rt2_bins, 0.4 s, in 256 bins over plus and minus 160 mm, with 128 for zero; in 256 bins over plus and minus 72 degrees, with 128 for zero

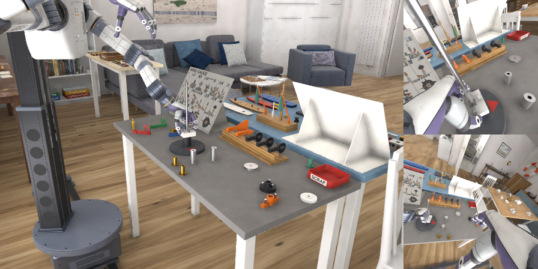R 420 -401 515, 0 14 -99, 100 0 1, 96, tips 15 -12 123, 21 106 124, 4 106 125, -13 107 122, -28 104 102. L 584 -146 87, 14 -32 -94, -92 -39 0, 35, tips 16 -12 124, 16 -79 125, 6 -45 62, -10 -43 56, -22 -42 51. Base. Camera 584 -1531 598, 4 93 -36, 100 -4 0

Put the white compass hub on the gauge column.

0 128 128 128 128 128 128 0 128 128 128 128 128 128 128 128 128 128 128 128 128 128 128 128 128 127 128 128 128 146 127 147 130 127 110 130 128 128 128 128 128 128 128 128 128 128 128 128
